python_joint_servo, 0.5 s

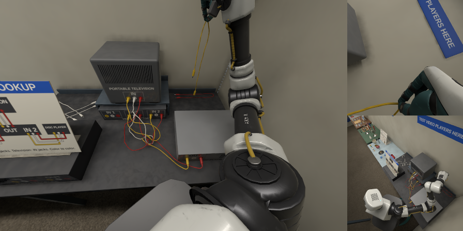R joints 62 61 114 40 -96 -6, 468 -519 520, 45 -50 -74, 88 13 46, 0, tips 13 39 123, 18 46 124, 7 45 62, -10 43 56, -22 42 51. Torso joints 301. Base. Head -38 45. Camera 88 -56 598, 50 -43 -75, -62 -79 4
arm.servo_j([1.085, 1.057, 1.987, 0.702, -1.680, -0.103])
arm.gripper.move(0.000)
arm.move_thumb(0.013, 0.039, 0.123)
arm.move_index(0.018, 0.046, 0.124)
arm.move_middle(0.007, 0.045, 0.062)
arm.move_ring(-0.010, 0.043, 0.056)
arm.move_little(-0.022, 0.042, 0.051)
torso.move(0.301)
base.move(0.000, 0.000, 0.000)
head.move(-0.667, 0.790)

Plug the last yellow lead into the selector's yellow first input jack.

arm.servo_j([1.076, 1.044, 1.981, 0.689, -1.680, -0.111])
arm.move_thumb(0.017, 0.053, 0.118)
arm.move_index(0.020, 0.033, 0.117)
arm.move_middle(0.007, 0.044, 0.063)
arm.move_ring(-0.010, 0.044, 0.055)
torso.move(0.313)
